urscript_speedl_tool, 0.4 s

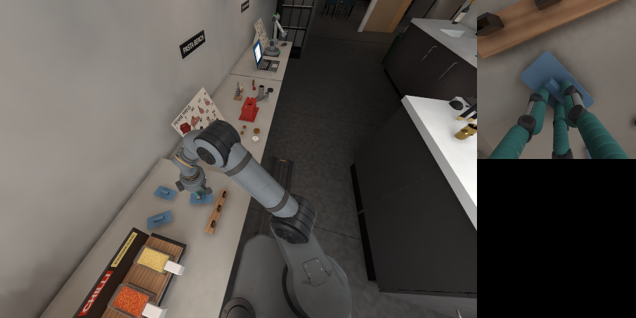R -191 746 347, -1 100 0, 7 0 -100, 22. Base. Camera 779, 0 79 61, 100 0 0

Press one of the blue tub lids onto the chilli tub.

speedl(in_tool([-0.040, 0.084, -0.147, 0.00, 0.01, 0.13]), a=5)
rq_move(230)
set_base([0.000, 0.000, 0.000])
